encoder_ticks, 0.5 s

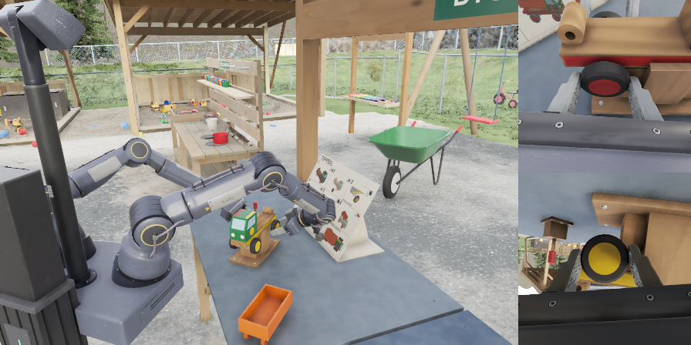R joints 46 58 4 58 32 84 34, 510 -403 74, 19 84 -51, -97 10 -21, 54. L joints -26 83 6 57 56 38 60, 522 -302 75, -5 -86 -50, -99 12 -12, 55. Torso joints 515. Base. Camera -657 -802 715, 88 35 -32, 36 -93 -4
2575,2707,2095,2711,2413,3009,2435,54,1757,2994,2120,2698,2687,2478,2730,55,515,0,0,2048

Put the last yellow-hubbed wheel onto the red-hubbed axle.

2564,2694,2098,2752,2418,2979,2432,45,1742,3008,2117,2674,2685,2477,2746,45,515,0,0,2048
